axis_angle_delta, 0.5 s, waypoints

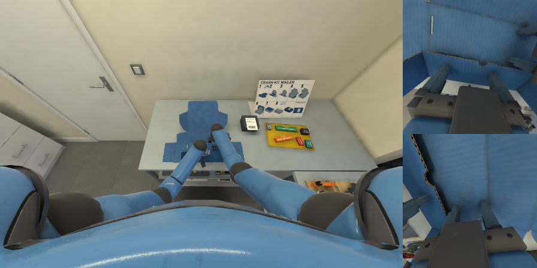R 546 -92 15, 0 0 -100, 100 2 0, 49. L 464 7 35, 17 0 -98, 3 -100 0, 94. Base. Head 0 58. Camera 95 0 904, 53 0 -85, 0 -100 0

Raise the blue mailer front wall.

right position: -0.2 -0.1 -0.9; rotation: 0.10 0.98 -0.14 0.6; gripper: 5.0
left position: -2.2 0.1 2.0; rotation: 0.06 -1.00 0.01 13.2
base: 0.0 0.0 0.0
